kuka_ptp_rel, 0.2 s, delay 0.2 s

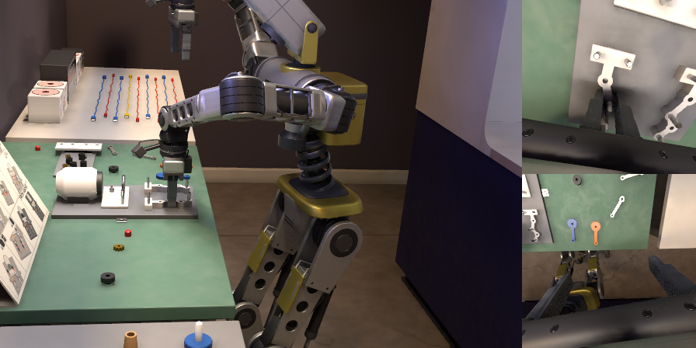R joints 5 128 29 115 -40 99 -143, 282 -289 1227, 0 0 -100, 0 -100 0, 110. L joints 104 26 -116 109 -83 67 68, 389 75 926, 0 -1 -100, -20 -98 1, 17. Torso joints 429. Base. Camera 776 1571 1547, -36 -87 -33, -93 36 7

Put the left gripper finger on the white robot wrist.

R: PTP_REL {A1 3.32, A2 -1.63, A3 -4.26, A4 -0.22, A5 -1.47, A6 0.29, A7 1.11}
L: PTP_REL {A1 0.11, A2 0.04, A3 0.09, A4 0.00, A5 0.15, A6 0.11, A7 -0.08}
L: GRIP(8.1)
SET_torso({t1 -1.2})
